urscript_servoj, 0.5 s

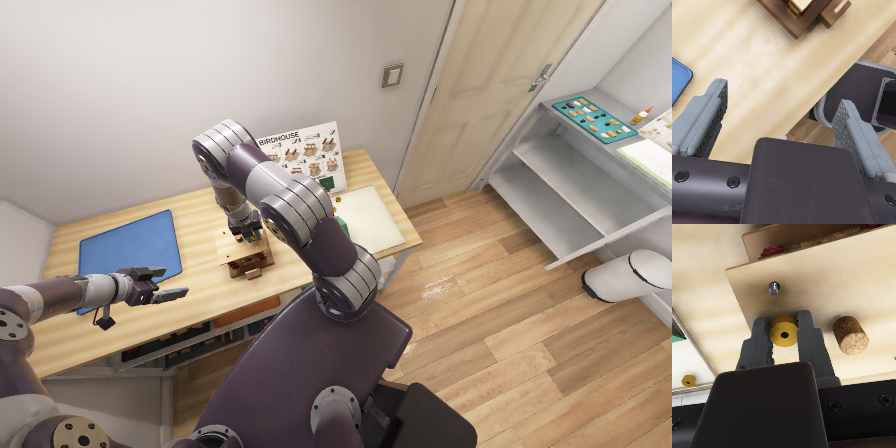R joints 2 42 26 90 1 22 -147, 463 -200 130, 0 0 -100, 57 82 0, 25. L joints -3 30 40 74 45 42 -121, 491 61 209, 2 -48 -88, -100 -4 0, 94. Torso joints 874. Base. Head -52 59. Camera -15 -54 885, 32 -41 -85, -79 -61 0
servoj([0.0286, 0.7363, 0.4473, 1.5741, 0.0089, 0.3807, -2.5720]) # right
rq_move(188) # right
servoj([-0.0487, 0.5176, 0.7062, 1.2967, 0.7852, 0.7398, -2.1100]) # left
rq_move(1) # left
set_torso([0.874])
set_base([0.000, 0.000, 0.0000])
set_head([-0.9154, 1.0215])

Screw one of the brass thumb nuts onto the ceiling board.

servoj([0.0197, 0.6676, 0.4456, 1.6247, 0.0088, 0.4000, -2.5644]) # right
rq_move(254) # right
servoj([-0.0486, 0.5161, 0.7071, 1.2981, 0.7859, 0.7392, -2.1111]) # left
set_base([0.000, 0.000, 0.0003])
